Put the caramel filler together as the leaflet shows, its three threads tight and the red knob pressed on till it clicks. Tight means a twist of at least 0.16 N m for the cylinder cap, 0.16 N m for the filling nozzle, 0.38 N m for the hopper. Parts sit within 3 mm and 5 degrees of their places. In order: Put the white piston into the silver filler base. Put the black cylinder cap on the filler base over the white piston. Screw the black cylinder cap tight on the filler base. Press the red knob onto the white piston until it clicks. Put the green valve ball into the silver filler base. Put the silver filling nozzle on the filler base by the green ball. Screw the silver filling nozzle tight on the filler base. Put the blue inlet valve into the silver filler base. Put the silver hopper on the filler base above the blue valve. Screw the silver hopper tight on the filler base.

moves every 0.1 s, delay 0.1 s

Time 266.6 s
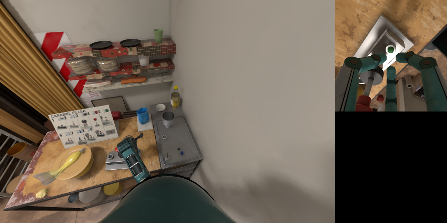C548 R438688327491600498525500403021t500481652i517510652m484510652e486648260 E500548

R500500500
hold
R501498500
R506488500500503500500
R514479500500507499500t500496500i503502500m497502500
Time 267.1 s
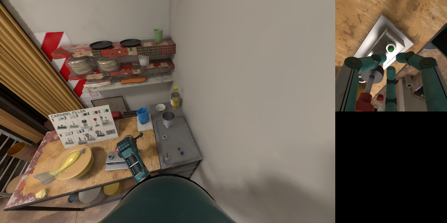C548 R439687327492600498525500403021t500481652i517510652m483510652e486648260 E500548

R524481499501512499500t500491500i507504500m493504500
R533488497501517499500
R538492497500519498500
R540493497499519498500
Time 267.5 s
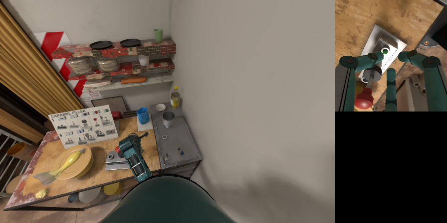C548 R450680326492600501504501400036t500473652i522513652m478513652e490649257 E500548

R540493499499519498500
R539493500499519498500
R538493501499518498500
R537495500499518497500
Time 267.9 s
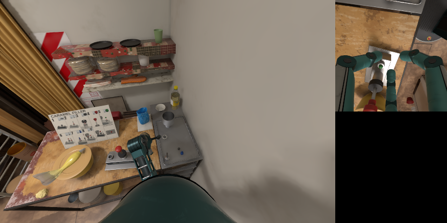C548 R468677326494600501476500403038t500472652i524514652m477513652e493650255 E500548

R538496500499519497500
R539497500500519498500
R538498501500519498500
R537499501499518498500
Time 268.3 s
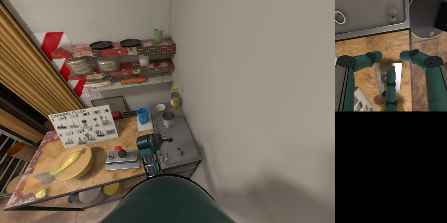C548 R485675326497600502449500414038t500472652i524514652m477514652e496650255 E500548

R534505501499517498500
R529513501499515498500
R517521501499509499500
R506524500500504499500
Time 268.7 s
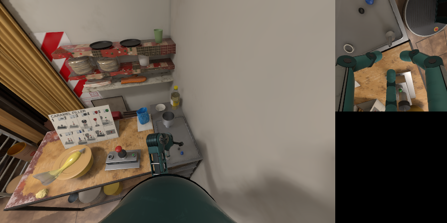C548 R498679326500600501430500428038t500472652i524514652m477514652e497650254 E500548

R500516499
hold
R499501500
hold
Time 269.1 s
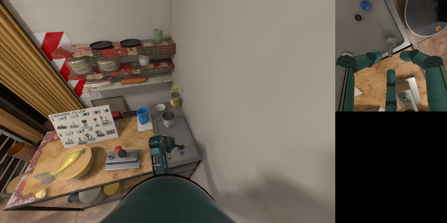C548 R499685326500600501429501430038t500472652i524514652m477514652e498650252 E500548

R500502500
R500511501
R499522502
R499526501
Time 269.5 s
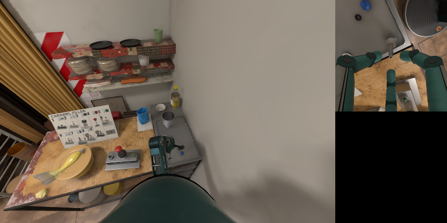C548 R499688326500600501429501430038t500472652i524514652m477514652e498650251 E500548

R499523500
R499513500
R500504500
hold
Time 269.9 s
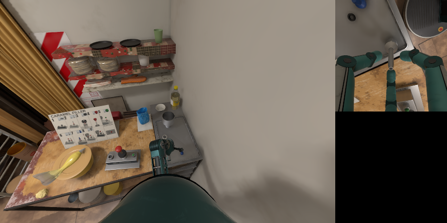C548 R498696326500600501429501430038t500472652i524514652m477514652e498650250 E500548

Rt500502500i498499500m502499500
R500500501t500504500i496498500m504498500
hold
Rt500504500i496498500m504498500
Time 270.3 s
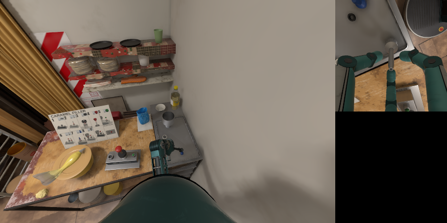C548 R498696327500600501429501430033t500475652i521512652m479512652e498650250 E500548

Rt500504500i496498500m504498500
Rt500504500i496498500m504498500
Rt500504500i496498500m504498500
Rt500504500i496498500m504498500
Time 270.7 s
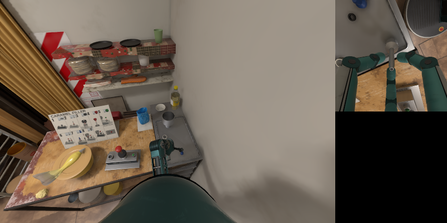C548 R498696327500600501429501430023t500480652i517510652m483510652e498650250 E500548

Rt500504500i496498500m504498500
Rt500504500i496498500m504498500
Rt500504500i496498500m504498500
Rt500504500i496498500m504498500
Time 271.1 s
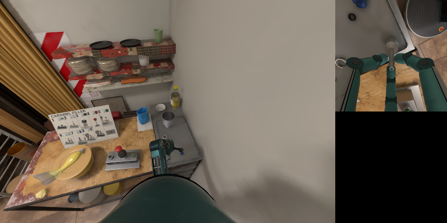C548 R498696327500600501429501430013t500485652i513507652m487507652e498650250 E500548

Rt500504500i496497500m504498500
Rt500504500i499500500m504497500
Rt500502498i495497497m505497497
Rt500508495i487493492m512493492
Rt500513493i481489488m517490488
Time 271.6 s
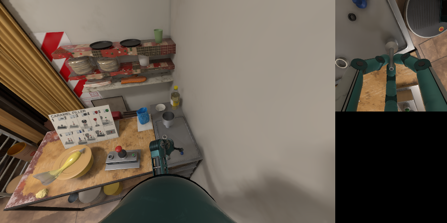C548 R498696327500600501429501430007t500488652i511506652m491505652e498650250 E500548

Rt500510495i486492491m513492491
hold
hold
hold
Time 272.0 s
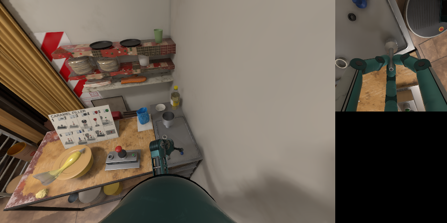C548 R498696327500600501429501430006t500489652i510506652m491505652e498650250 E500548

hold
R499499500
hold
hold
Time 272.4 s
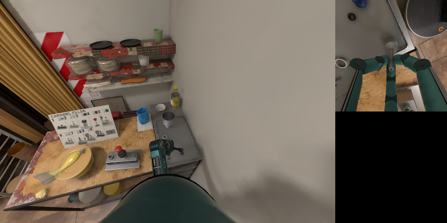C548 R498696326500600501429501430006t500489652i510506652m491505652e498650250 E500548

hold
R500491500
R499483501
R496480501500497500500
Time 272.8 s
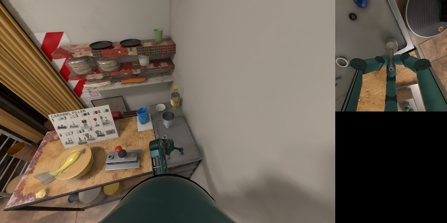C548 R498692327500600501429501430006t500489652i510506652m491505652e498650251 E500548

R494481500499496500500
R495487499499497500500t500510495i486491491m514492491
Rt500512494i484490490m516491490
Rt500513493i482489488m518490488
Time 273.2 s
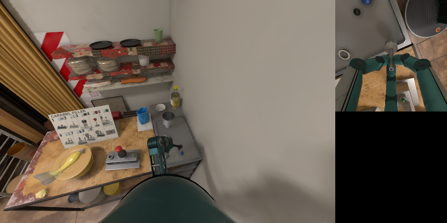C548 R496687327500600500432500427006t500489652i510506652m491505652e497650252 E500548

Rt500514492i481488487
R499498501500499500500
R492493501500495500500
R483486500500490500500
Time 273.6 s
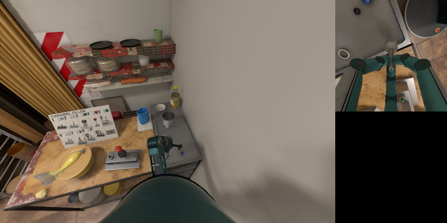C548 R495686327500600500435500424005t500489651i510506652m491505652e497650253 E500548

R474482500500486500500
R467481500500483501500
R464481500500481501500
R464482500500481500500
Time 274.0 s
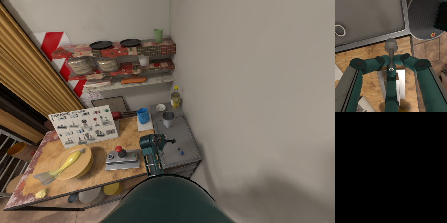C548 R481678327500600500455500411005t500489651i510506652m491505652e494650256 E500548

R466483501500481500500
R467484501500481501500
R466484501499481501500
R464484500499481500500
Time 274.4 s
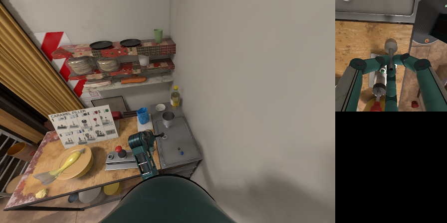C548 R466671327500600500483500402005t500489651i510506652m491505652e490648261 E500548

R463484500500481500500
R463485500500481501500
R463486500500482501500
R463487501500482501500
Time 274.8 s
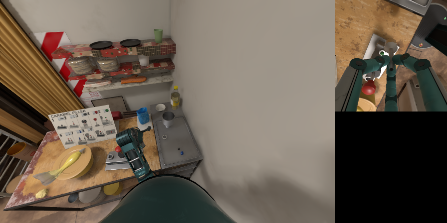C548 R448664327501600500515500401005t500489651i510506652m491505652e483646266 E500548

R467493500500482501500
R472501499500484500500
R483512498500491500500
R493518498500496501500
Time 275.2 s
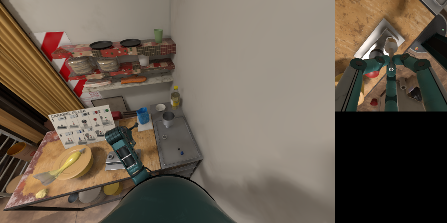C548 R438665327501600500533500406005t500489651i510506652m491505652e479644268 E500548

R499513499
R501505500
hold
hold
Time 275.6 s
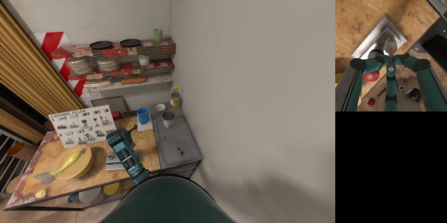C548 R438669327500600500534500406005t500489651i510506652m491505652e480645267 E500548

R499507500
R499515500
R500518500500500499500
R500516500
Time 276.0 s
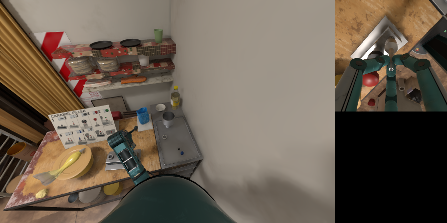C548 R437674327501600500534500406005t500489651i510506652m491505652e481646265 E500548

R500512500
R500507501501500500500
R500504501
R501503501
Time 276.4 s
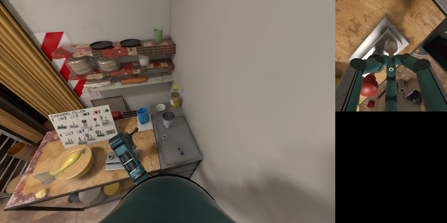C548 R437678327501600501534501406005t500489651i510506652m491505652e482646264 E500548

hold
hold
hold
R501503500499523500500
R502502500499538500500
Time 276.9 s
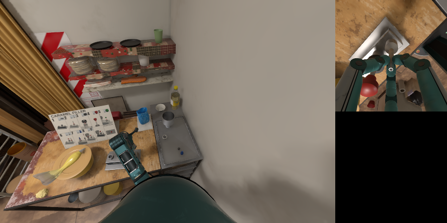C548 R437678328501600501530501405005t500489651i510506652m491505652e481646265 E500548

R501501500500508499500
R500499501501476499500
R501499501500495500500i482488488
R501499502500525501500i482488488
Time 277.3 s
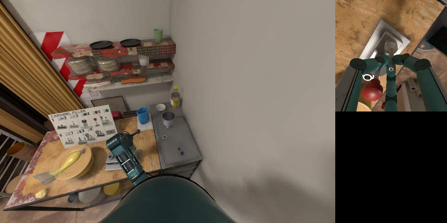C548 R438678328502600500523500403005t500489651i510506652m491505652e481646264 E500548

R499499501500505500500i482488487
R498499500501476500500i482488487
R499499500501495500500i482488487
R500499499500525500500i482488487
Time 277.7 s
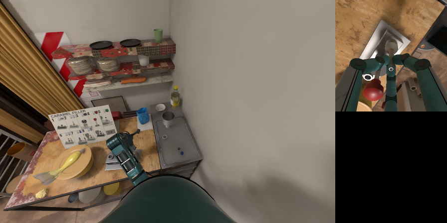C548 R438678328501600501523500403005t500489651i510506652m491505652e481646264 E500548

R499499498500505500500i482488487
R499500499500475500500i482488487
R501500499500495500500i482488487
R502500500501525500500i482488487
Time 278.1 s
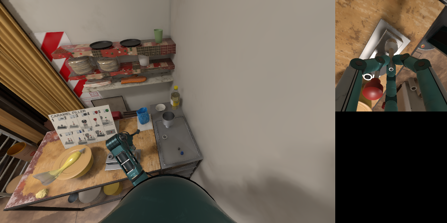C548 R437678327501600500523500403005t500489651i510506652m491505652e481646264 E500548

R501500500500505500500i482488487
R500501501500472500500i482488487
R500501501500472500500i482488487
Ri482488487
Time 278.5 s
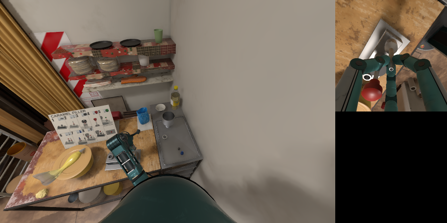C548 R438679328501600500532500405005t500489651i510506652m491505652e482646264 E500548

Ri482488487
Ri482488487
Ri482488487
Ri482488487
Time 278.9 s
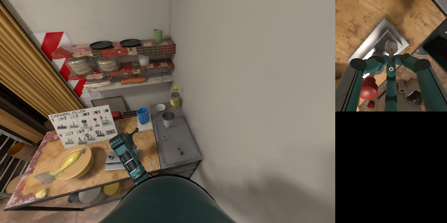C548 R437678328501600500533500406005t500489651i510506652m491505652e482646264 E500548

Ri482488487
R500501500i482488487
R500502500500512500500i482488487
R500501501501534500500i482487488
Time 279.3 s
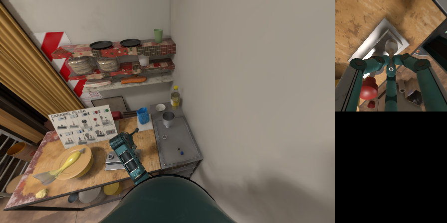C548 R437679327501600500531500405005t500489651i510506652m491505652e481646264 E500548

R500501502501537500500t500507497i490493495m510494495
R500501502501521500500t500501500i500500501m501500500
R501500502500506503500t500499500i501500500m499500500
R502498502499500507500t500498499i501500499m499501499
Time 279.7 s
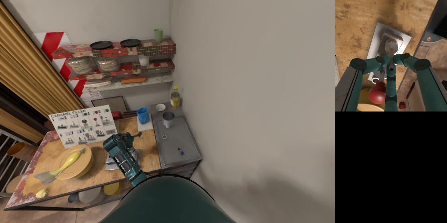C548 R438679328499600501492501400008t500489652i512507653m489506653e479645265 E500548

R503496501499498511500t500497499i501500498m499501499
R503495500499498512500i501501499m499501499
R502496499500488509500
R501499499504470505500
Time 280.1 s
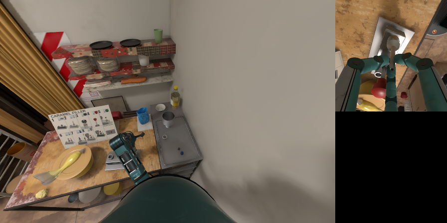C548 R438677328485599499496499400013t500486651i513507652m487507652e484647263 E500548

R500500500506468502500t500501502i497498501m499500501
R500500500503483501500
Rt500502501i496498500m499500500
R500501499500499500500t500504501i495497500
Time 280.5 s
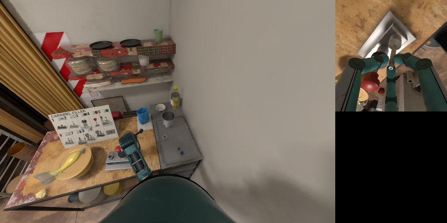C548 R438677328482598499530504405012t500487652i511507653m486508653e487648262 E500548

Rt500505500i499499500
Rt500505500
R499501499498512500500t500504497i493496496m505497498
R499501499494533499500t500509494i485491491m512493494
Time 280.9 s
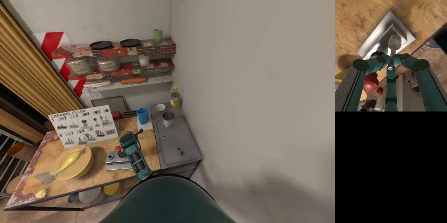C548 R438677328482598499528504404009t500490653i511506653m486508652e486648261 E500548

R499500499491549499500t500515491i478488486m519489489
R498499499490554499500t500515491i479488486m519489488
R498499500491555499500
R498499500491555499500
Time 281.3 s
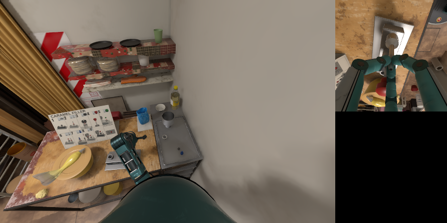C548 R438677327483598498450490414005t500491651i508505652m488507651e479645267 E500548

R498498501493543499500t500507497i489494494m510494495
R497498502497520499500t500499500i499500500m501500500
R497498502501493500500i501500500m499500500
R498499502506467501500t500498500i501500499m498501500
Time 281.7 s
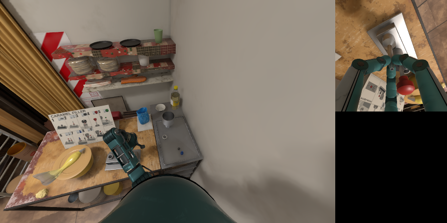C548 R438677327483599499423486438008t500489652i510506653m488507652e475642271 E500548

R499500501509452501500t500499500i501500499m498501500
R500501500509448501500t500498500i501500499m497502500
R500501500509447501500t500500501i498499499m503498501
R500500500510447501500i499499499
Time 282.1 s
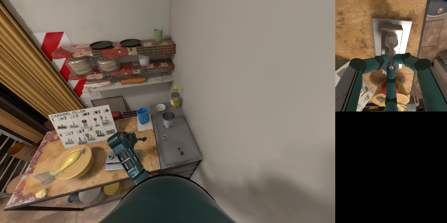C548 R438677328483599498482495402013t500487652i512507653m486508652e483647264 E500548

R501499500508459501500
R501499500504480501500t500500499m505497499
R500500500m503498500
R500501500500499500500t500508496i492495496m508495495
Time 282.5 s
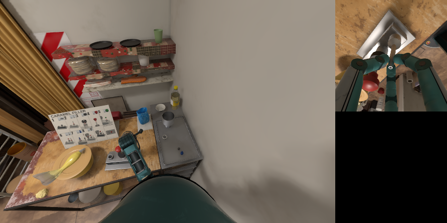C548 R438677327483599499530504405009t500487653i512507653m489506653e487648261 E500548

R500501500498512500500t500513495i486492492m514492491
R500501501494534500500t500515493i482490489m518490488
R500500501491549499500t500511495i486492492m514492491
R500500501490554499500t500512494i485492491m515491490
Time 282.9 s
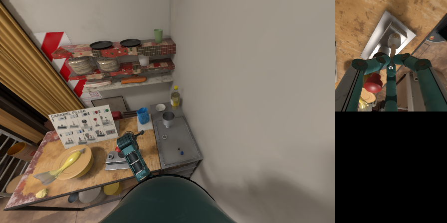C548 R438677328482598499498498400006t500490652i510506652m490506652e483647264 E500548

R500501500491554499500t500513493i483491489m517490488
R500501500491554499500t500514492i481489487m519489487
R500500500493541499500t500507496i490494494m510494494
R500500500496519499500t500499500i500500501m500500501
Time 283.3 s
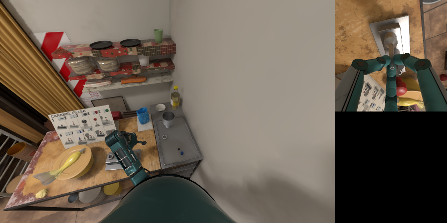C548 R438677328482598500427487433005t500491651i511506652m491505652e475643271 E500548

Ri501500500m499501500
Rt500498501i501501500m498501500
Rt500498500i501501499m498501499
R499500500t500497500i502501499m498501499
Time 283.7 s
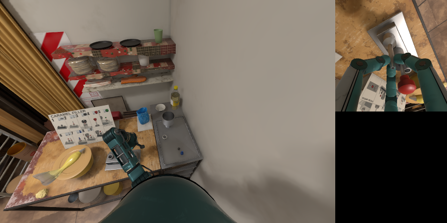C548 R438677328483599499421486440010t500489652i513507653m488507653e474642271 E500548

Rt500496500i503502500m497502500
Ri502501500
R500500500501496500500t500497500
R501500499504477501500
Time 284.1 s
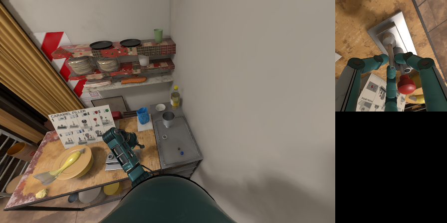C548 R438677328483599499422486439016t500484652i515509652m486508652e475642271 E500548

R501500498507458501500t500499500
R501500498509449501500
R501500499510447501500t500502500i498499500m503498500
R501500500510447501500t500504500i496498500m505497500
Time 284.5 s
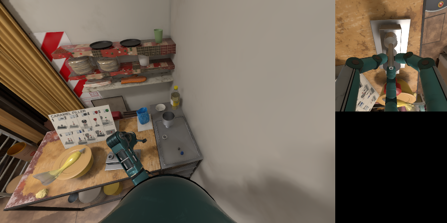C548 R438677327483599498473494404017t500483652i515509652m485509653e483646264 E500548

R500500500509451501500t500504500
R500500500506470501500t500504500i496498500m505497499
R500500500502489501500t500499500i496498500m505497500
Ri496498500m501500499
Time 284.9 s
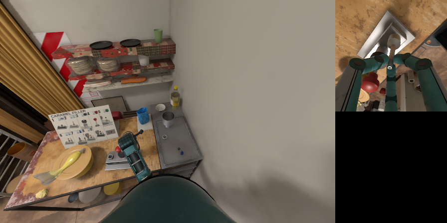C548 R438677327483599499529504404009t500487653i511506653m489506653e487648261 E500548

R500500500499503500500t500504498i496498498m505497497
R500500500496522500500t500511495i489493492m513493491
R500500500492543500500t500513494i486492490m516491490
R500500501491552499500t500513494i486492491m516491490
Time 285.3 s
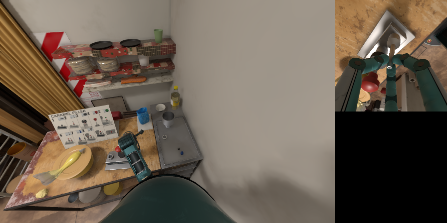C548 R438677327482598498498498400006t500487652i509505651m491505652e485647262 E500548

R500500501491554498500t500514493i485492490m517490489
R500499501491555499500t500515493i483490489m519489487
R501499501491550499500t500512494i486492491m516491490
R501499501494531499500t500504498i495497497m505497497
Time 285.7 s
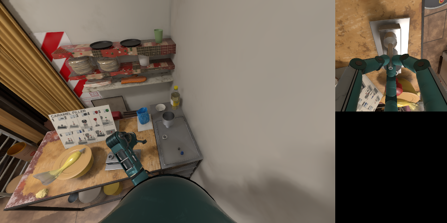C548 R438678327482598500433488427005t500488652i509505652m491505652e476643270 E500548

R501500501498506500500t500499500i500500499m499500500
R501500500503478500500t500498500i501500500m499501500
R501500500507457501500t500497500i501500499m498501500
R500500500509448501500t500497500i501501499m498501499
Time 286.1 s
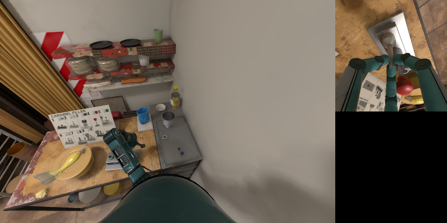C548 R438677327483599498437488423010t500487652i511506652m489507653e478644268 E500548

R500500500510447501500t500502501i501500501m501500500
R500500500510447501500i502501501m501500500
R500499500509450502500t500504500m499500500
R500499500506469502500t500501499i499499499m502499499
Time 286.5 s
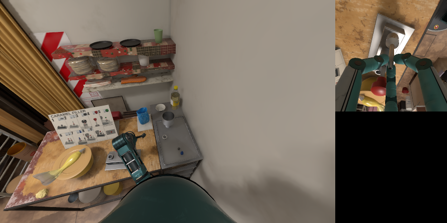C548 R438678327484599498511500401011t500487653i513507653m488507653e486648262 E500548

R500500500503488501500t500507496i491495495m509495495
Rt500512494i484491491m516491491
R501500500499503501500t500511495i487492493m514492492
R501500499496522500500i489493494
